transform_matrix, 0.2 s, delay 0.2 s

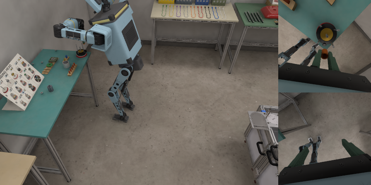R 330 -332 992, 0 1 -100, 0 -100 -1, 110. L 381 5 968, 0 0 -100, 62 -78 0, 21. Base. Camera -827 1626 2107, 25 -67 -70, -94 -34 -2
right matrix: 1.000 0.000 -0.005 0.330 0.000 -1.000 0.011 -0.332 -0.005 -0.011 -1.000 0.992; gripper: 0.110
left matrix: 0.781 0.624 -0.001 0.381 0.624 -0.781 -0.002 0.005 -0.003 0.001 -1.000 0.968; gripper: 0.021
base: 0.000 0.000 0.000

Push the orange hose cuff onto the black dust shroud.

right matrix: 1.000 0.000 -0.005 0.330 0.000 -1.000 0.012 -0.332 -0.005 -0.012 -1.000 0.992
left matrix: 0.781 0.624 -0.001 0.380 0.624 -0.781 -0.002 0.004 -0.002 0.001 -1.000 0.931; gripper: 0.000
